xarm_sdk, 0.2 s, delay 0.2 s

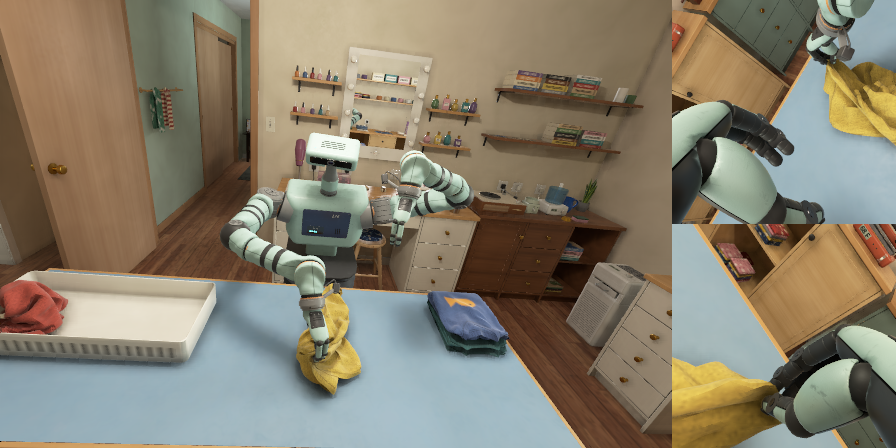R 676 -22 907, 1 0 -100, 97 24 0, 0, tips 14 36 102, 18 48 105, 4 46 104. L 470 178 1151, -20 6 -98, -94 28 21, 44, tips 13 -11 105, 18 -67 105, 3 -68 105. Base. Camera 1231 -78 1514, -91 10 -41, 6 99 11
right.set_servo_cartesian([676.5, -22.5, 906.8, 179.8, 0.3, 103.9])
right.set_gripper_position(0)
right.move_thumb(14.2, 35.6, 102.5)
right.move_index(18.0, 47.7, 104.7)
right.move_middle(3.7, 45.7, 103.7)
left.set_servo_cartesian([470.4, 178.3, 1151.5, 168.0, -0.2, -106.8])
left.set_gripper_position(464)
left.move_thumb(12.6, -11.1, 104.7)
left.move_index(18.0, -67.3, 105.1)
left.move_middle(3.1, -68.0, 105.2)
base.move(0.0, 0.0, 0.0)

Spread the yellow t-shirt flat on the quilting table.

right.set_servo_cartesian([667.5, -67.6, 931.2, 180.0, 0.3, 101.1])
right.move_thumb(18.7, 68.4, 80.4)
right.move_index(15.8, 22.7, 90.5)
right.move_middle(4.2, 34.9, 97.6)
left.set_servo_cartesian([470.4, 178.3, 1151.4, 168.0, -0.2, -106.8])
left.set_gripper_position(468)
left.move_thumb(12.7, -10.4, 104.7)
left.move_index(17.9, -67.1, 105.1)
left.move_middle(3.1, -68.5, 105.2)
